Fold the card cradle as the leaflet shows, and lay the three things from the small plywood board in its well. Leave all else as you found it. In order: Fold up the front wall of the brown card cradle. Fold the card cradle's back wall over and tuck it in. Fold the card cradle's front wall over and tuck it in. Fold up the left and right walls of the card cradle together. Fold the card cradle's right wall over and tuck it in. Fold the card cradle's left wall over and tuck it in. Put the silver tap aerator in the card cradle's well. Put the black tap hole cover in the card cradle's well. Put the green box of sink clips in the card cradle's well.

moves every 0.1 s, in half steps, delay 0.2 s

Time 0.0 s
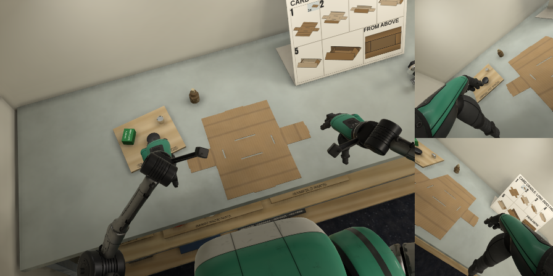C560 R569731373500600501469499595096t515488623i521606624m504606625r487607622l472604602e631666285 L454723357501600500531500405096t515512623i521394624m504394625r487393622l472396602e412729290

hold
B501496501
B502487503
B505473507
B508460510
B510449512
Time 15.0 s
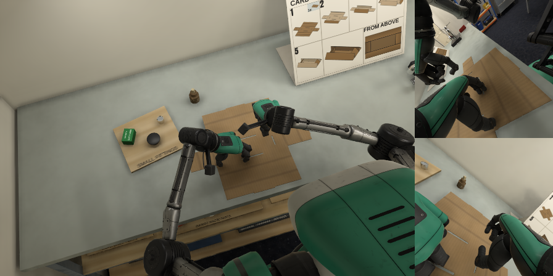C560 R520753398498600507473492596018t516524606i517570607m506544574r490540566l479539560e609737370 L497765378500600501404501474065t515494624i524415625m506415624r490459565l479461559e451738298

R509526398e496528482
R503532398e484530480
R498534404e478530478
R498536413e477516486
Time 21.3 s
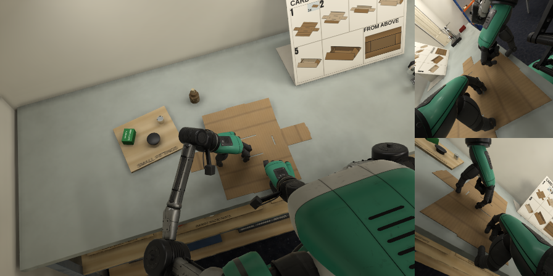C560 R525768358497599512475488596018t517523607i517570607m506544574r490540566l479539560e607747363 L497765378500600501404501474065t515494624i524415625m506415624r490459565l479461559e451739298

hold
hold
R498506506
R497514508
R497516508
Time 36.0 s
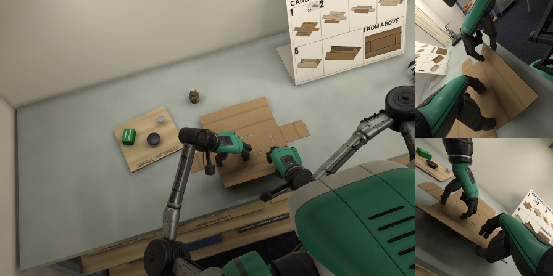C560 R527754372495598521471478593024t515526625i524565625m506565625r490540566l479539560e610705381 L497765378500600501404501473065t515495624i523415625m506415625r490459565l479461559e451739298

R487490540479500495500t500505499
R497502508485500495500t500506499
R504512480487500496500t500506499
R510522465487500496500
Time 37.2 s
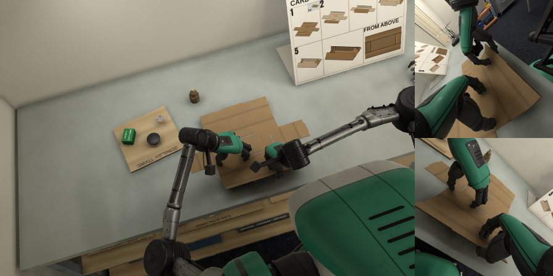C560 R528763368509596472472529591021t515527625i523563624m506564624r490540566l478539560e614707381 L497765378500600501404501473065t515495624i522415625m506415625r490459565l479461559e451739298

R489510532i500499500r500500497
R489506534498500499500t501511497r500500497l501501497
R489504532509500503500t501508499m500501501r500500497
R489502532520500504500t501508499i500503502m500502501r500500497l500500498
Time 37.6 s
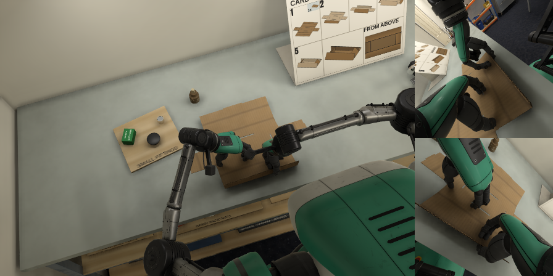C560 R527764371511593465473536589016t515529624i523558623m506561623r490540563l479539556e613708381 L497765378500600502404501473065t515495624i522415625m506415625r490459565l479461559e451739298

R491502533529502508500t501509498i500503501m500502501r500500497l500500498
R492504529533502509500t501506499i501504501m500503501r500500505l500499505
R495498521528502510500t501509498r499501505l500499505 L497540497
R497486508521500507500t501514498m500502501
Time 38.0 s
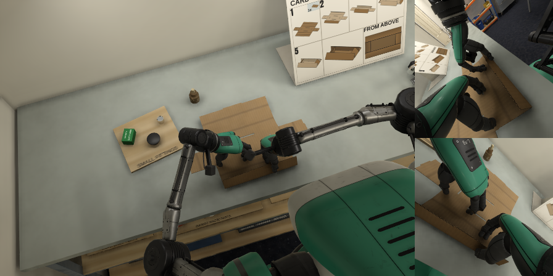C560 R526764376505598483471517594031t514517626i523563625m506564625r490540563l479539557e614707381 L497765378500600502404501473065t515495624i522415625m506415625r490459565l479461559e451739298

R502472494517500506500t501518497r500500502e499478502
R505462485518500504500t501519497e497474503
R506450483518500504500t502516497
R505438485512500502500t501511497
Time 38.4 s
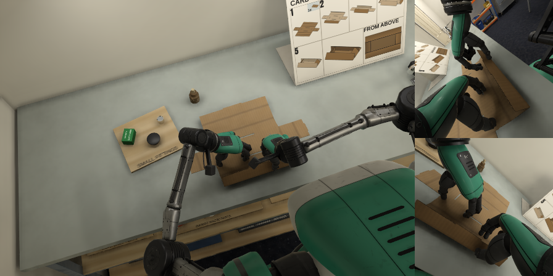C560 R526758374502600494471506595022t515528624i524564625m506565625r490540566l479539559e614704381 L497765378500600502404501473065t515495624i522414625m506415625r490459565l479461559e451739298

R498438506508500503500t501505499
R488454536t499497501
R477476570498500499500t499492502
R470494595494500498500t499492502e500492500
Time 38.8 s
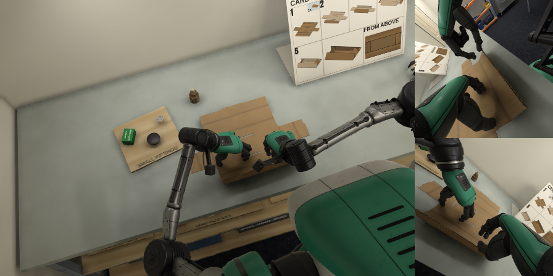C560 R526746376500600500471500596014t516536623i524564625m506565625r490540566l479539559e614700381 L497765378500600501404501473065t515495624i522414625m506415625r490459565l479461559e451739298

R468504609492500497500e496494501
R466508613492500497500e485498501
R466506615492500499500t500499500e478502501
R466508615492500499500t500499500e470502502
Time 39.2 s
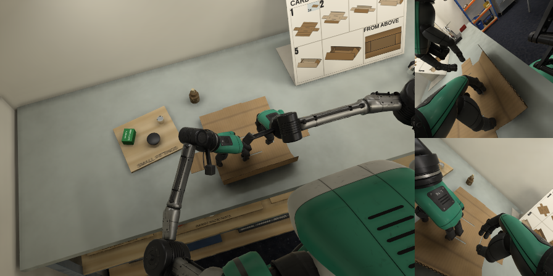C560 R521746394502600496471505596020t515530624i524564625m506565625r490540566l479539559e613699382 L497765378500600501404501473065t516495624i522415625m506415625r490459565l479461559e451739298

R468510616492500499500e461502502
R466516615489500496500e447504501
R471514592488500498500
R483510549
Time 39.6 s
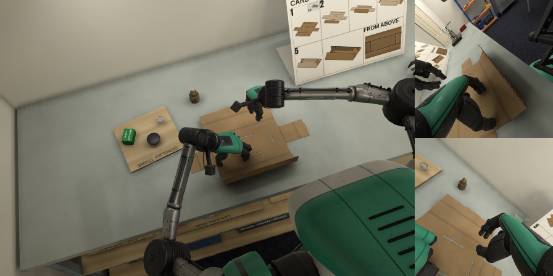C560 R515747416504599489471512595021t515529624i524564625m506565625r490540566l479539559e605699382 L497765378500600501404501473065t516495624i522415625m506415625r490459565l479461559e451738298

hold
hold
L497538497
hold
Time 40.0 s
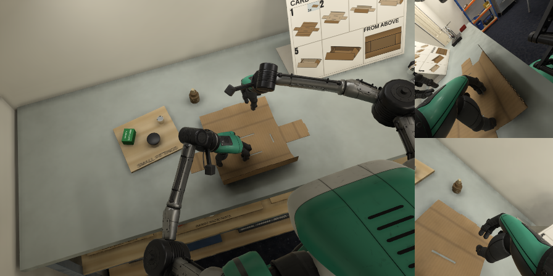C560 R514748422504599486471514595021t515529624i524564625m506565625r490540566l479539559e601700382 L497765378500600501404501473065t516495624i522414625m506415625r490459565l479461559e451739298

hold
R496506505
hold
hold
hold
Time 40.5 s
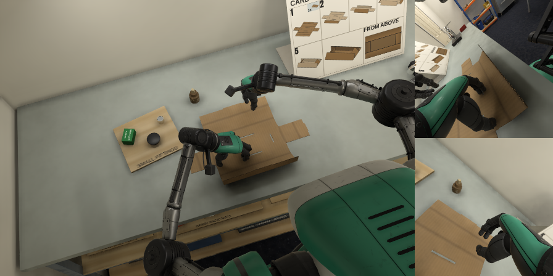C560 R513748422504599486471514595021t515529624i524564625m506565625r490540566l479539559e601700382 L497765378500600501404501473065t516495624i522414625m506415625r490459565l479461559e451739298

R486516535489500496500
R476532566477500492500
R473550573473500491500
R477562556475500492500
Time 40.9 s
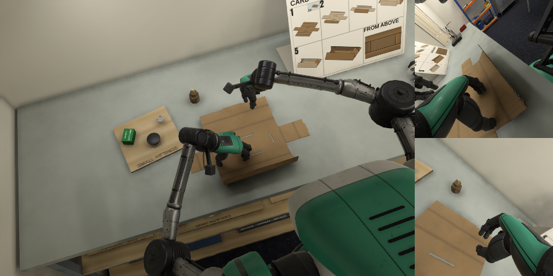C560 R511752430507597477472524593021t515529624i524564625m506565625r490540566l479539559e594701381 L497765378500600501404501473065t516495624i522415625m506415625r490459565l479461559e451739298

R487564532482500496500
R494558513
R499540502498500499500
R501524496
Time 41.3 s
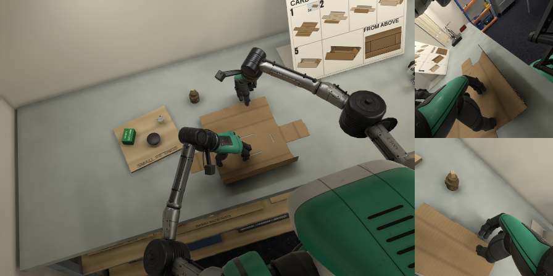C560 R510763434510594467473534590021t515529624i524564625m506565625r490540566l479539559e580705377 L497765378500600501404501473065t516494624i523414625m506415625r490459565l479461559e451739298

R503510491502500501500
R505504485504500501500
R508490477504500501500
R510478472504500499500e544484513
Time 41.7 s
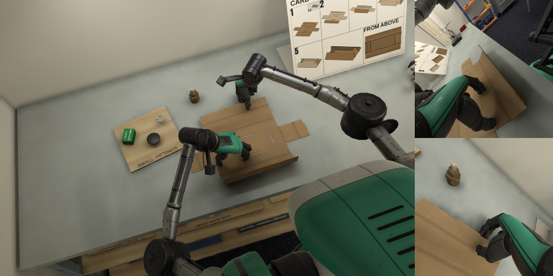C560 R510764432510594468473533590021t515529624i524564625m506565625r490540566l479539559e584707378 L497765378500600501404501473065t516495624i523414625m506415625r490459565l479461559e451739298

R511464468508500501500
R511456461511500504500
R513456454515500505500
R515464448518500504500i499498500
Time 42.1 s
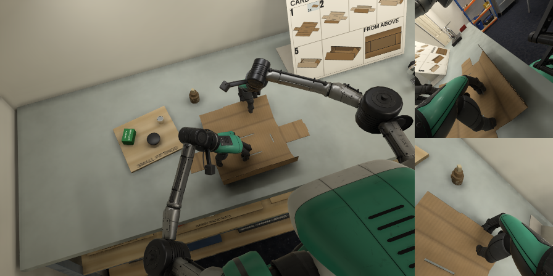C560 R513757424507597476472525593022t515529624i524566625m506566626r490540566l479539559e594703381 L497765378500600501404501473065t516495624i523414625m506415625r490459565l479461559e451738298

R515476448521500505500
R512490458521500505500i499497500m500498499
R503504491515500505500m500497499
R491514527509500503500i500497499
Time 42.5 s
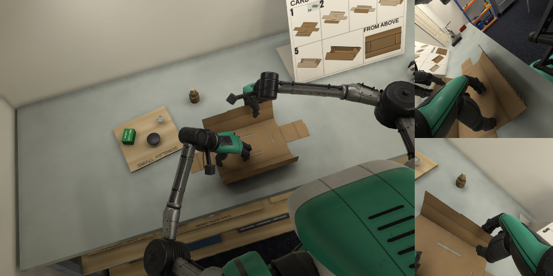C560 R515752415504599489471511595023t515529624i524566626m506567626r490540566l479539559e605702382 L497765378500600501404501473065t516495624i523414625m506415624r490459565l479461559e451738298

R485524546511500504500i500497499
R482532547517500506500e494508500
R486540542523500512500
R490542535527500520500
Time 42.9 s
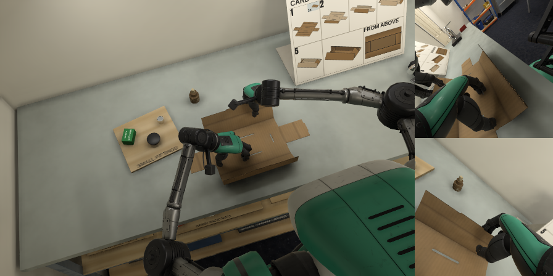C560 R514756422501600499471502596020t515529624i524564625m506564625r490540566l479539559e605703382 L497765378500600501404501473065t516495624i523414625m506415624r490459565l479461559e451739298

R497542520532500523500m500501500
R502538507534498524500i500501500
R506536494531498521500
R506534487525498519500i499495499
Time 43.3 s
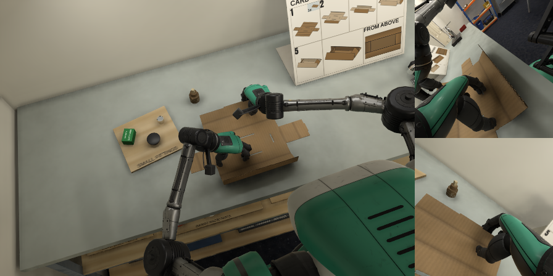C560 R512761426486597519472477593023t515528624i524568626m506565625r490540566l479539559e610708381 L497765378500600501404501473065t515495624i522414625m506415625r490459565l479461559e451739298

R508526482517498512500i499493499
R508520477508498507500i499492499
R506514475498500499500t500493502i499491498m500498500
R507512473490500492500t500492502i498490498m500496499e502492501
